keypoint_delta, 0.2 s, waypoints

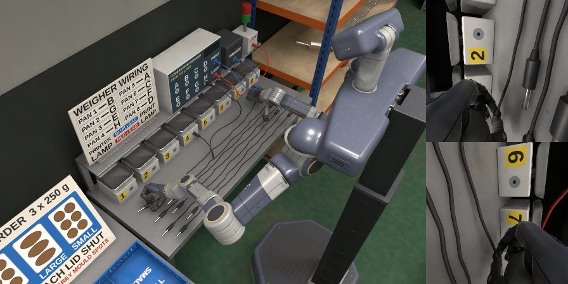R 212 1217 1411, 24 70 67, -94 0 34, 2, tips 17 33 106, 19 58 108, 6 43 72, -10 40 64, -21 39 58. L -261 1219 787, -58 71 -39, 56 0 -83, 2, tips 18 -34 106, 18 -59 107, 6 -43 71, -10 -40 63, -21 -39 57. Base. Camera 1236, 0 74 68, 100 1 0

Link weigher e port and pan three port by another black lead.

R501489498495501501504501497t501507497i501493497m500500497r500500497l501500497 L503490500497500504502500496t501495497i501504498m500500497r500500498l500500499 B500500500
